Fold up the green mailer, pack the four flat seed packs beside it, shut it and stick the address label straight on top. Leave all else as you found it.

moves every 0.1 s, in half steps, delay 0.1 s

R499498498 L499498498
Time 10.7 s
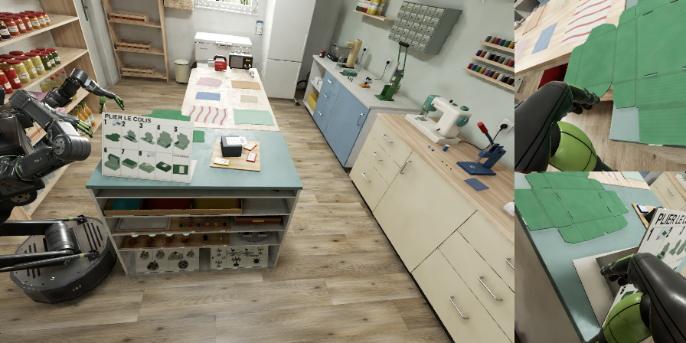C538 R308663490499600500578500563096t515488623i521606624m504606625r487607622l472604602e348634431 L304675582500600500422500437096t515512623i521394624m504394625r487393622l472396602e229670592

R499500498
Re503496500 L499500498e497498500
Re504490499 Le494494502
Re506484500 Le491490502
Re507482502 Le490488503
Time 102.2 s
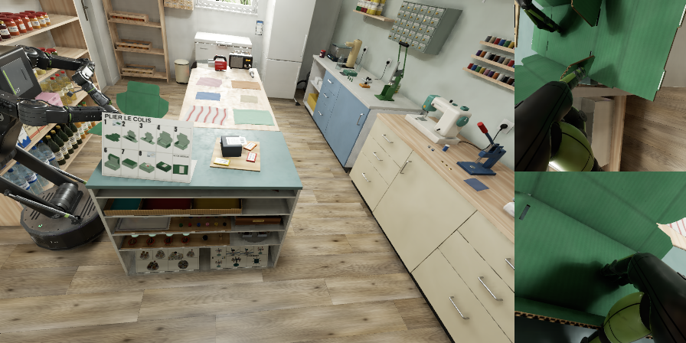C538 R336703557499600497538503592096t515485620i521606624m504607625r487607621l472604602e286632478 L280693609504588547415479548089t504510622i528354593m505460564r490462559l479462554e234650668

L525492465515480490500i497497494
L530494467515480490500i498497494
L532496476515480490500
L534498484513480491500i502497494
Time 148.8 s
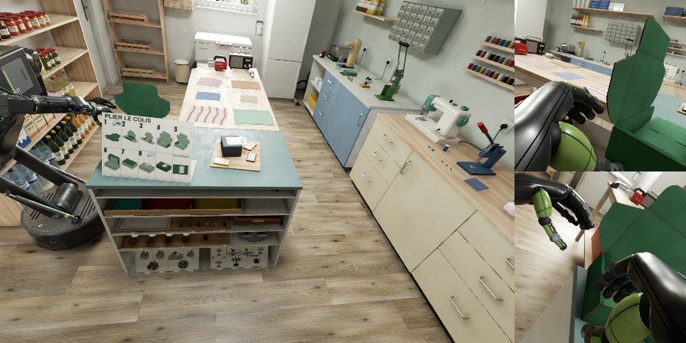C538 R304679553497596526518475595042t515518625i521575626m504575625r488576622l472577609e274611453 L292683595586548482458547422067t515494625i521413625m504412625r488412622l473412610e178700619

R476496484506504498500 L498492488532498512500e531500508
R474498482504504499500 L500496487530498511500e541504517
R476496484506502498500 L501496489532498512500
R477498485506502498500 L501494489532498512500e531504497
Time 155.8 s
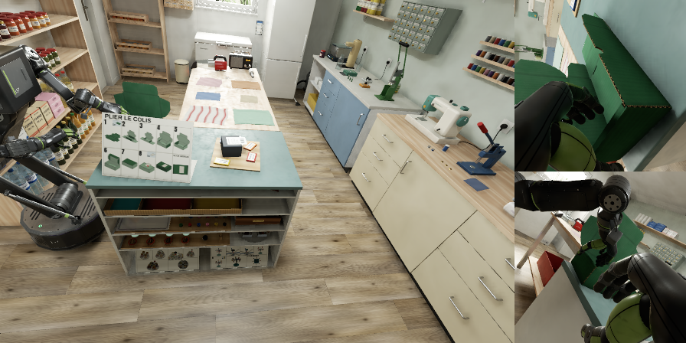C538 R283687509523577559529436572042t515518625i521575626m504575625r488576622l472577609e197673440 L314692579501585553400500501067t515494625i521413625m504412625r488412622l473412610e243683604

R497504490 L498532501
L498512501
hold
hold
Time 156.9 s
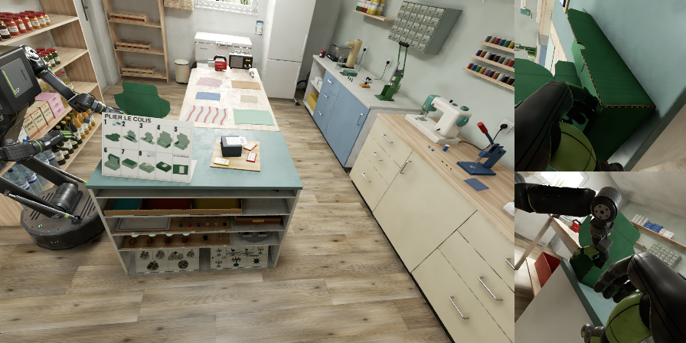C538 R283688507524576560529436571042t515518625i521575626m504575625r488576622l472577609e196674441 L314696579501585553400500501067t515494625i521413625m504412625r488412622l473412610e242684606

Lt500496500i500505500m500505501r500505500l500502500
Lm500505500
Li500505500m500505500r500505500l500504500
Lt500497500i500505500m500505500r500505500l499504500
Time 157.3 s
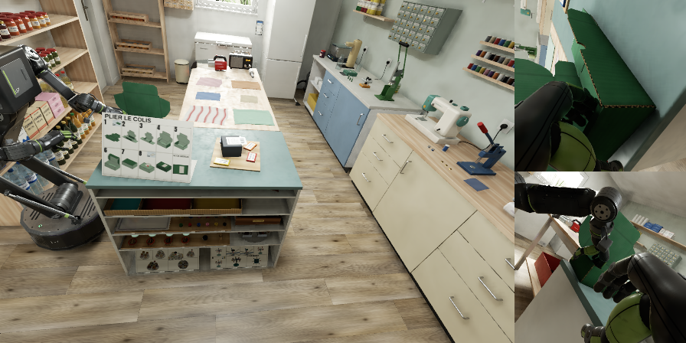C538 R283688507524576560529436571042t515518625i521575626m504575625r488576622l472577609e196674441 L314696579501585553400500501058t515491625i521418625m504418625r488417622l473415610e242684606

Lt500496500i500505500m500505500r500505500
Li500505500m500505500r500505500l500504500
Lt500496500i500505500m500505500r500505500l500504500
Lt499496500i500505500m500505500r500505500
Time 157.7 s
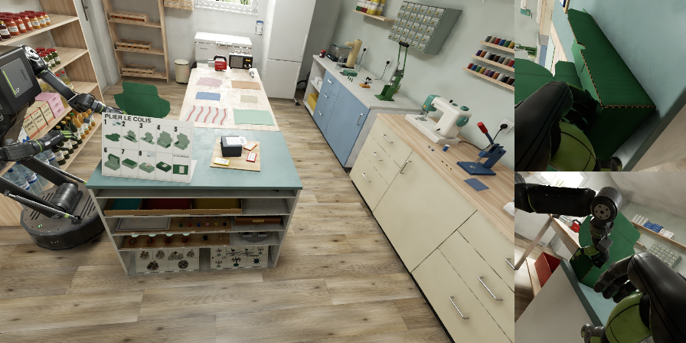C538 R283688507524576560529436571042t515518625i521575626m504575625r488576622l472577609e196674441 L314696579501585553400500501048t516487625i521424625m504424625r488423622l473420610e242684606

Lt499496500i500505500m500505500r500505500l500503500
Lt500495500i500505500m500505500r500505500l500504500
Lt500495500i500505500m500505500r500505500
Lt500495500i500505500m500505500r500505500l500504500
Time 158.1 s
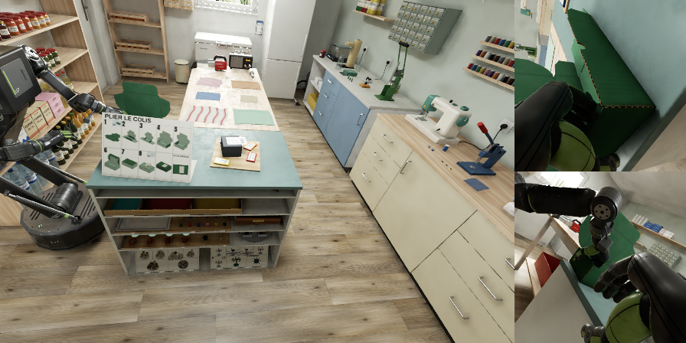C538 R283688507524576560529436571042t515518625i521575626m504575625r488576622l472577609e196674441 L314696579501585553400500501036t515481625i521431625m504430625r488430622l473424610e242684606

Lt500494500i500505500m500505500r500505500l500504500
Lt500494500i500505500m500505500r500505500l500504500
Lt500494500i500505500m500505500r500505500l500504500
Lt500494500i500505500m500505500r500505500l500505500
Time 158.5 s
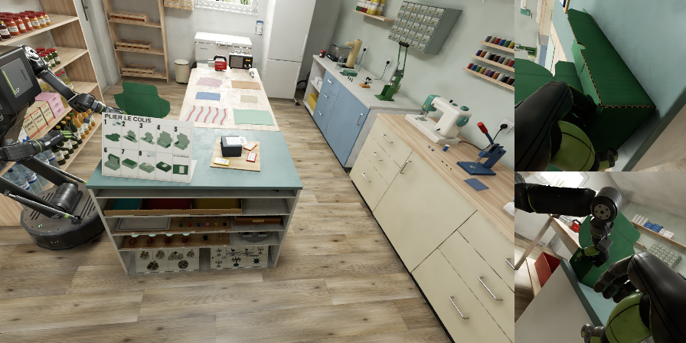C538 R283688507524576560529436571042t515518625i521575626m504575625r488576622l472577609e196674441 L314696579501585553400500501022t515474625i521437625m504437626r488436622l473429610e242684606

Lt500494500i500505500m500506500r500505500l500505500
Lt500494500i500505500m500506500r500505500l500506500
Lt500494500i500506500m500506500r500505500l500506500
Lt500494500i500506500m500506500r500506500l500506500
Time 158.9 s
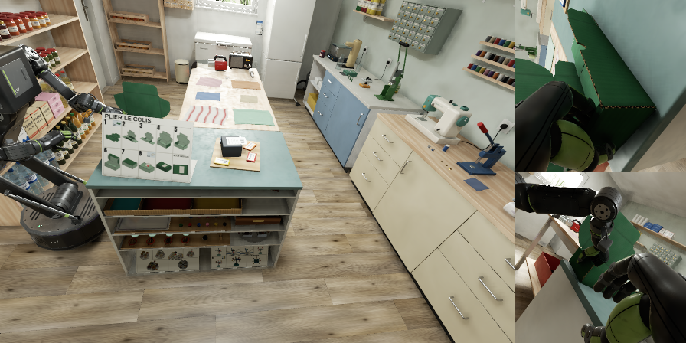C538 R283688507524576560529436571042t515518625i521575626m504575625r488576622l472577609e196674441 L314696579501585553400500501009t515467625i521443626m504444626r488442622l473436610e242684606

Li500506500m500501500r500506500l500506500
Lt500493497i500503498m500502498r500506500l500510500
Lt501484494i499506496m500504497r500503499
Lt502477491i499509495m500506497r500505498
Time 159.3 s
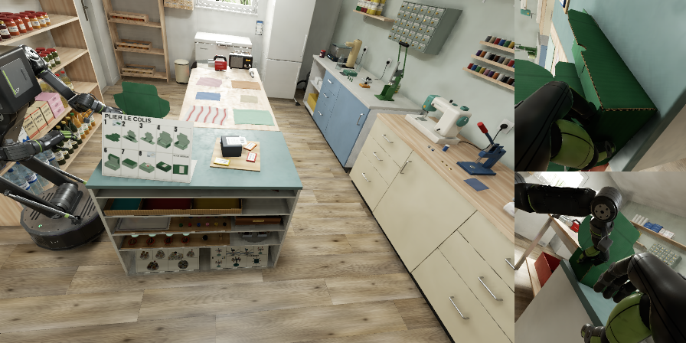C538 R283688507524576560529436571042t515518625i521575626m504575625r488576622l472577609e196674441 L314696579501585553400500501006t515466625i521446625m504445625r487446623l472447610e242683606

Lt503477491i499510496
hold
Lt501479492i500512495r501504498
Li500513495
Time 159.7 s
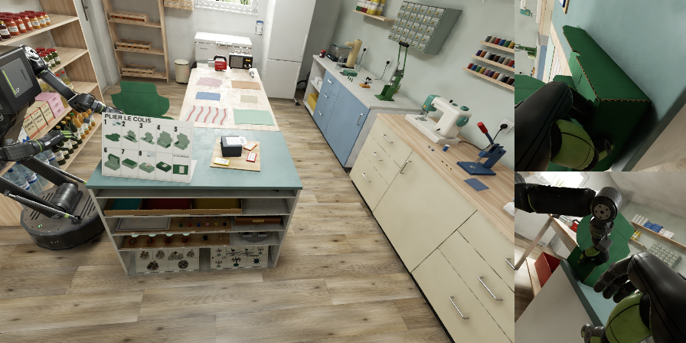C538 R283688507524576560529436571042t515518625i521575626m504575625r488576622l472577609e196674441 L314696579501585553400500501004t516464624i520444625m504446625r487448622l473448610e242684606

hold
L495498507499504498500
L492498512499510498500
L487496522500516500500
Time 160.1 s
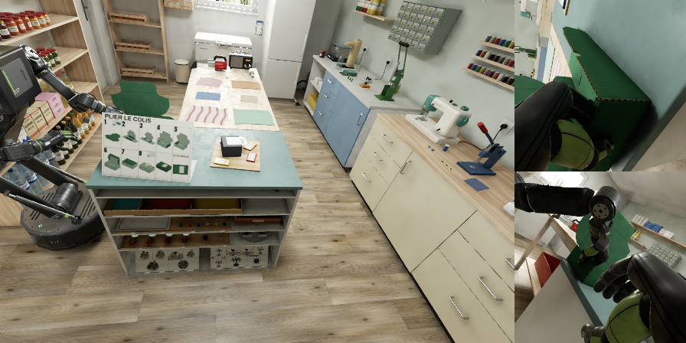C538 R283688507524576560529436571042t515518625i521575626m504575625r488576622l472577609e196674441 L313696580503585552400500505004t516464624i521444626m504446625r487448622l473448610e241684608

L482496531500524500500
L480496535500528500500e478510561
L480496535500528500500
R498498501 L482496534500528500500t499480492i499514494
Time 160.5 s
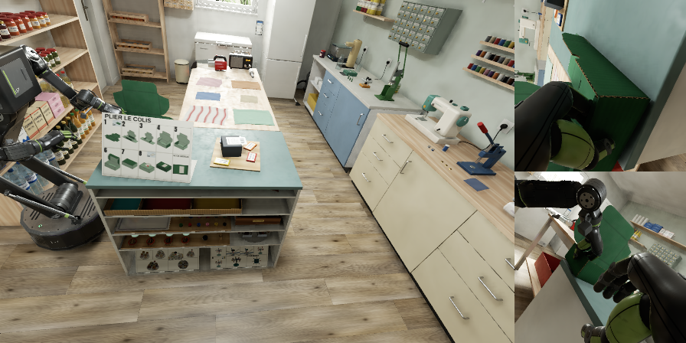C538 R283688507524576560529436571042t515518625i521575626m504575625r488576622l472577609e196674441 L310696588513585551403500524004t517464624i521444626m504446625r487449622l473448610e236687621

L483494533500530500500
L482494534500530500500
L480496535500528500500
L480498535500528500500
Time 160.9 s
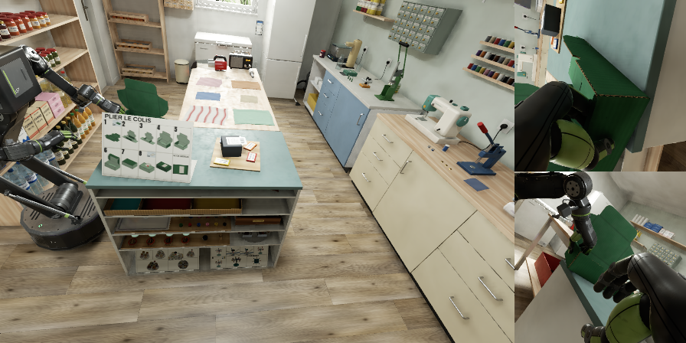C538 R283688507524576560529436571042t515518625i521575626m504575625r488576622l472577609e196674441 L307695595524585547411500545004t517464624i522444626m504446625r487449622l473448610e229687634

L482500534500528500500
L480500538500528500500
L478498539500528500500t498481493
L478498539500528500500
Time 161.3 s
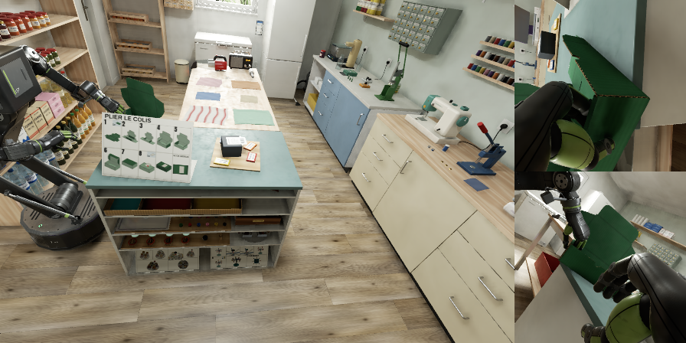C538 R283688507524576560529436571042t515518625i521575626m504575625r488576622l472577609e196674441 L303695602534585541423500563004t517464624i522444626m504446625r487449621l473448610e221684647

L480498538498530501500
L483498536498530501500
L488500532500528500500
L492500525499528498500
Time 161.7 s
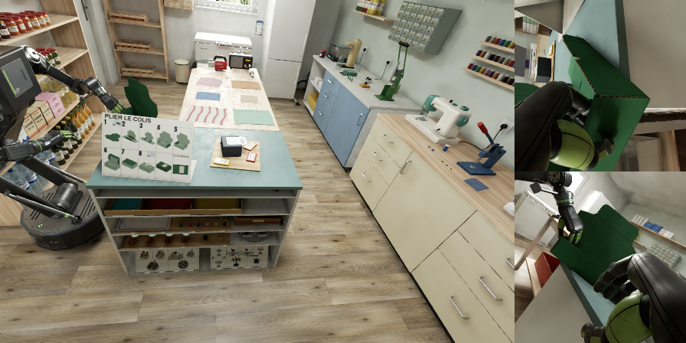C538 R283688507524576560529436571042t515518625i521575626m504575625r488576622l472577609e196674441 L300695609542585533439500579004t516464624i522444626m504446625r487449621l473448610e213678660

L496500520500528500500
L501498517500528500500
L510496515500528500500
L516498515500528500500
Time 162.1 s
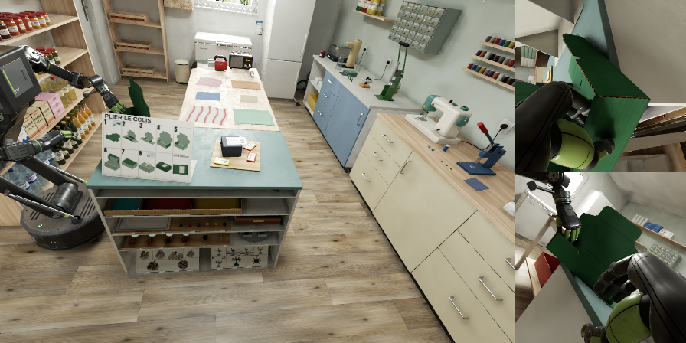C538 R283688507524576560529436571042t515518625i521575626m504575625r488576622l472577609e196674441 L301695613548585523457500590004t516464624i522444626m504446625r487449621l473448610e211671667

L516498515500530500500t497480492
L514498517498530501500
L516498518500528500500
L517498517500528500500
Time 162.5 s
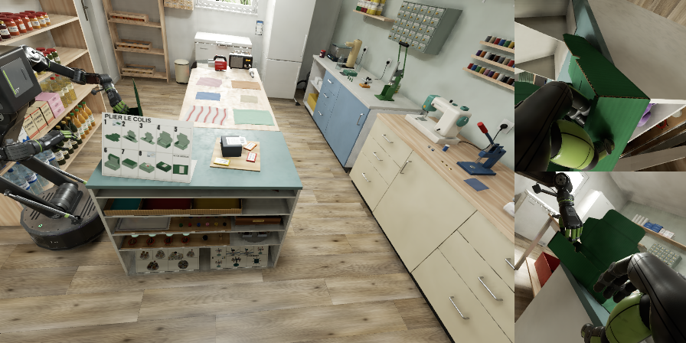C538 R283688507524577560529436571042t515518625i521575626m504575625r488576622l472577609e196674441 L305695616552585512478500597004t516464624i522444625m504446625r487448622l473448610e213666670

L517498517500528500500
L517496517499528498500
L517498514500530500500
L522498510500530500500
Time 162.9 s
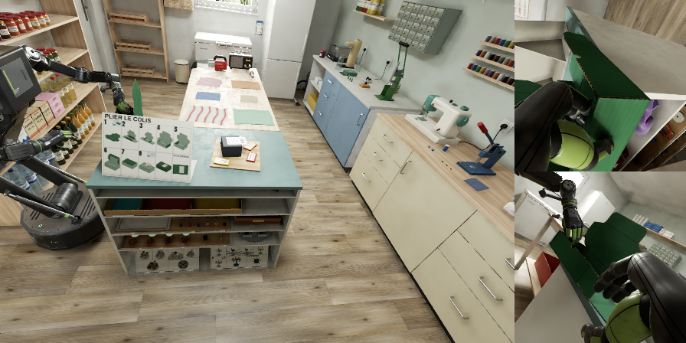C538 R283688507524577560529436571042t515518625i521575626m504575625r488576622l472577609e196674441 L309695619553585500499500600004t516464624i522444626m504446625r487448622l473448610e218664669

L528498505500528500500
L533498498500528500500
L536498493500528500500
L536498487502528499500
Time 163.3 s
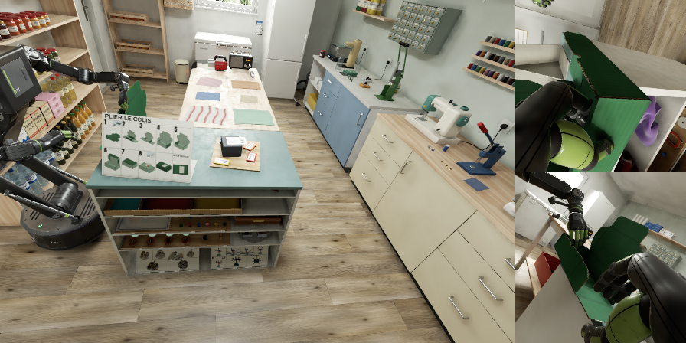C538 R283688507524577560529436571042t515518625i521575626m504575625r488576622l472577609e196674441 L316695619552585488521501598004t516464624i522444625m504446625r487448622l473448610e229664664

L534496481502528499500
L533496474500526500500
L534498466500520500500
L536500456500518500500
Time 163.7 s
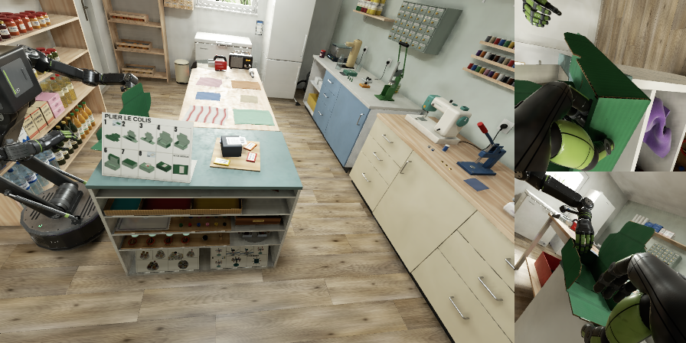C538 R283688507524577560529436571042t515518625i521575626m504575625r488576622l472577609e196674441 L324695613549585479539501592004t515464624i522444625m504446625r487448622l473448610e241661656

L541500449502518499500
L538498452502514499500t497481493i498515494r501504498
L528500463500510500500
L516500479500506500500
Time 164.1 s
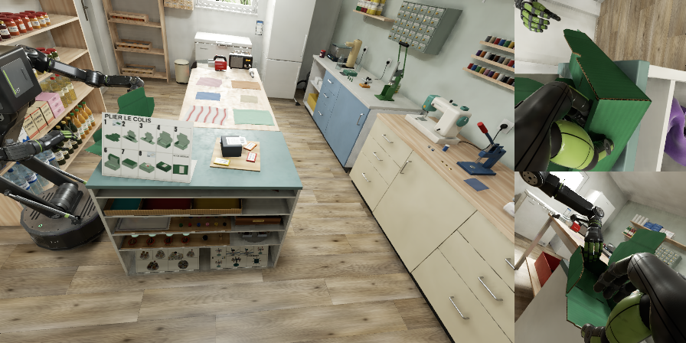C538 R283688507524577560529436571042t515518625i521575626m504575625r488576622l472577609e196674441 L333696602546585474550500587004t515465624i521445625m504446625r487448621l473448610e253658644

hold
L498496501
L497498503
Lt498480492i499513494m501504498
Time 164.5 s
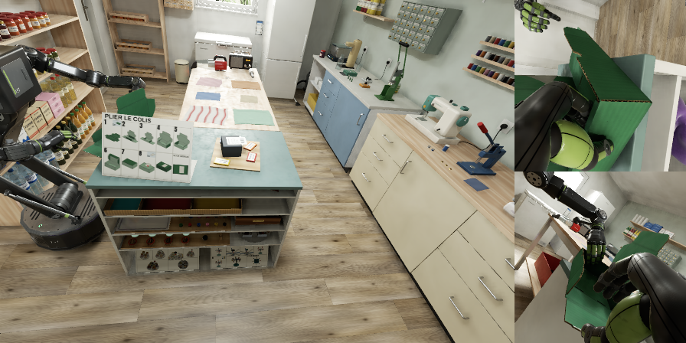C538 R283688507524576560529436571042t515518625i521575626m504575625r488576622l472577609e196674441 L333696601546585473550500586004t515465624i521445625m504446625r488448621l473448610e254657643

R497500508497498500500
R490504519494498500500
R482506531490496498500
R477510544486494499500
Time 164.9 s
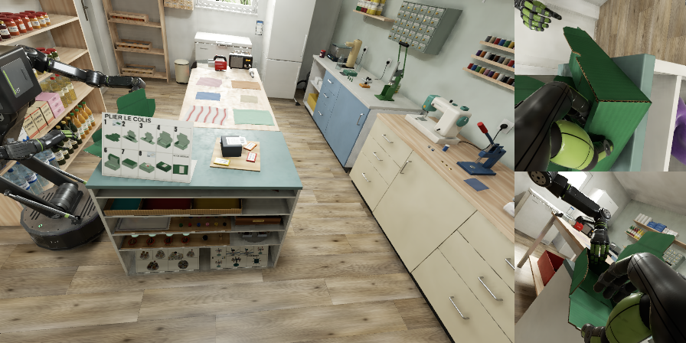C538 R281689511523579557527439574042t515518625i521575626m504575625r488576622l472577609e196673440 L333696601546585473550500586004t514465624i520445625m504446625r488448621l473448610e254657643

R479514549484494500500
R482514552484494500500
R485512553486494499500
R488510550486494499500 L498498501
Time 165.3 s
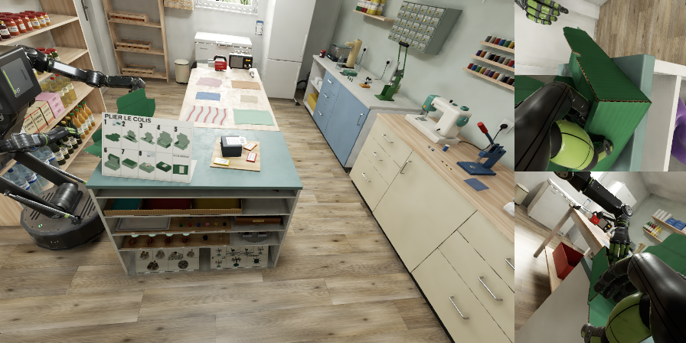C538 R277693520520585549524447581042t515518625i521575626m504575625r488576622l472577609e200672438 L333696601546585473550500586004t514465624i520445625m504446625r488448621l473448610e254657643

R490510550483494499500 Lt500480493i500513495m500503499
R493510551483492499500 L498500501
R498512549487494500500
R501512554492498499500
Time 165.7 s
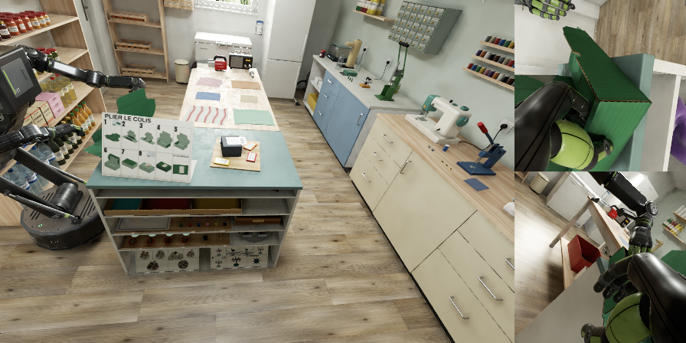C538 R276696531519590540519457588042t515518625i521575626m504575625r488576622l472577609e210672438 L334696601546585473550500586004t514465624i520445625m504446625r488448621l473448610e254657643

R506510553492500499500 L497500500
R512506548493500501500
R521502524494502502500
R529498491498504504500 L498500501
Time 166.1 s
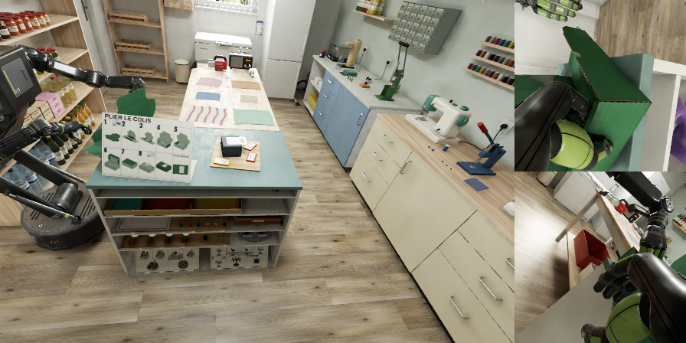C538 R279698541518592534520463591042t515518625i521575626m504575625r488576622l472577609e221682448 L334696601546585473550500586004t514465624i520445625m504446625r488448621l473448610e254657643

R539496475501508504500
R549496477504514505500
R551498488502516506500
R548496501502516506500 L497502503
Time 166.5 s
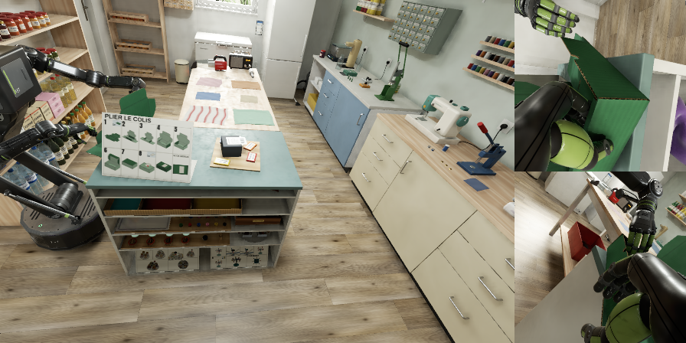C538 R289698537517593534530463588042t515518625i521575626m504575625r488576622l473577609e225681448 L334696601546585473550500586004t515464624i519444626m504446625r488449621l473448610e254657643

R543496513504520507500e520524536 L496502501
R539496524506524510500 Lt500480492i500515494r500502499
R536496530508526512500l499501500
R533496527506528513500
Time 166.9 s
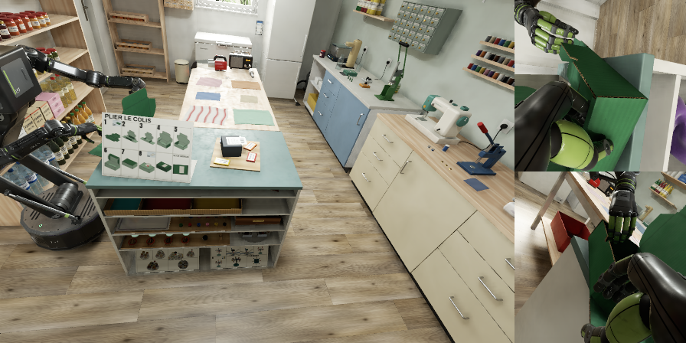C538 R297698541515593535544462581042t515518625i521575626m504575625r488575622l473577609e228685454 L334696601546585473550500587004t514464624i519444626m504446625r487449621l473448610e254657643

R528496526508528512500 L497502500
R523496530509526511500m500505501 L497504500
R520498533506520508500m500505501
R517500533504514505500i500510501m500506501 Li501511495m499500500
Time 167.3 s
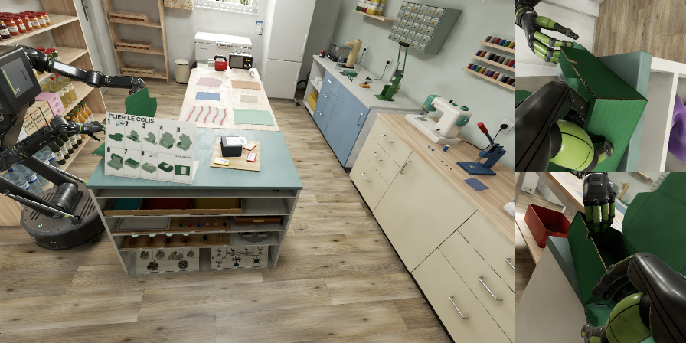C538 R304697546515592538564462567035t515518625i521564624m504572625r488576622l472578609e230692466 L334697603547585474549499587006t513469625i519448624m504449624r488451620l473448610e254657643

R512500526503508503500i500515502m500506501 Li501508496m500502498
Ri500519502 Lt505471490
Ri501522502 L491502484
Ri501524501m500504500
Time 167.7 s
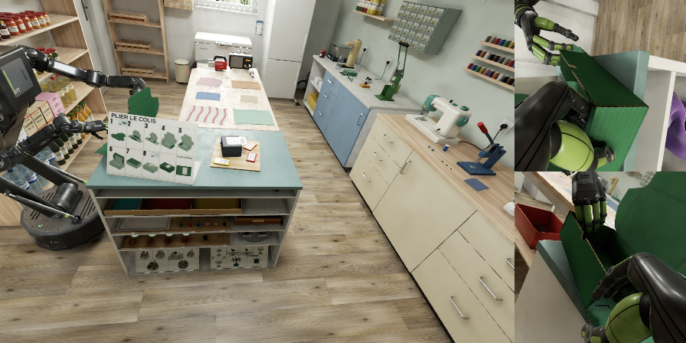C538 R305697549516591539567461564036t515518625i520563624m504576625r488576622l472578609e230693469 L334697604547585475549499587008t512474626i520452623m504450623r488451620l473448610e254657643

Ri502526501
R502500512i502528501
Ri502529501m501501501 Li500504499
Ri502530500m501500500
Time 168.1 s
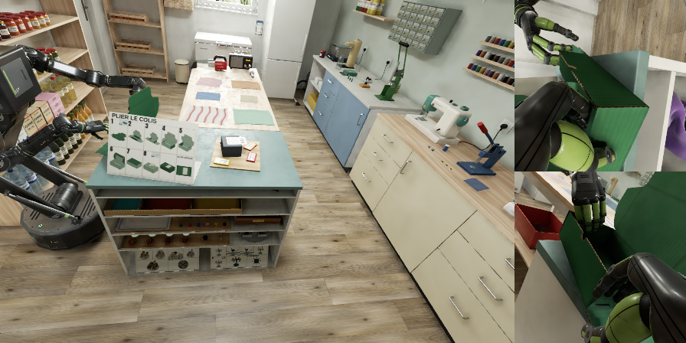C538 R305697548516591539567461564039t515518625i520566624m503578626r488576622l472578609e230693469 L334697604547585475549499587009t512475626i520452623m504450622r488451620l473448610e254657643

Ri503531499m501499500
Ri503532499m501498500
Ri503531499
Ri500519498m502500501
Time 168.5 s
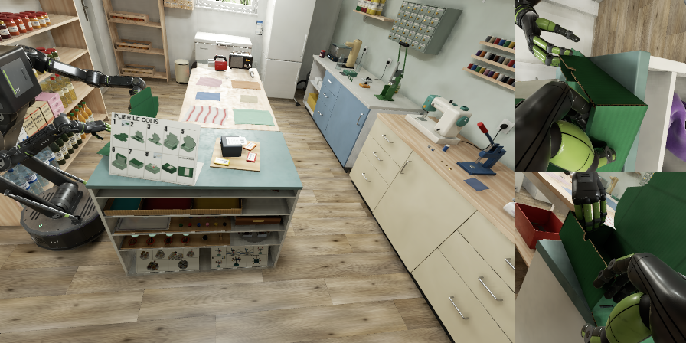C538 R306697549516591538567462564046t515518625i525584626m502575625r488576622l472578609e230693470 L334696603547585475549499587009t513475626i520452623m504450622r488451620l473448610e253657643

R499498508500498503500i499514498 Li500505497
R498498507i498511498
R494496502i497509499m503502501
R490496495i496508499 Li499505498
